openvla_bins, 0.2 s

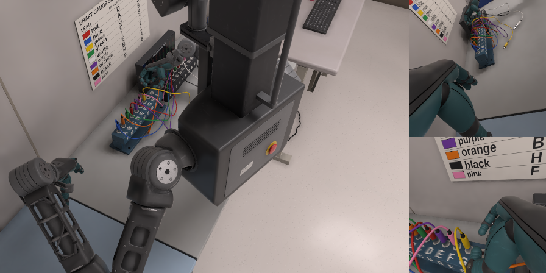R -221 -191 1493, -25 96 11, -93 -27 23, 12, tips 17 28 106, 18 66 108, 6 44 74, -10 40 67. L -382 145 1074, -3 66 75, -10 75 -66, 96, tips 15 12 123, 21 -106 124, 4 -106 125, -13 -107 122. Base. Camera 1148, 3 -65 -76

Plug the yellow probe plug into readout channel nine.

136 122 121 145 116 106 32 128 128 128 128 128 128 128 128 128 128 128 128 128 128 128 128 128 128 255 128 128 128 128 128 128 128 128 128 128 128 128 128 128 128
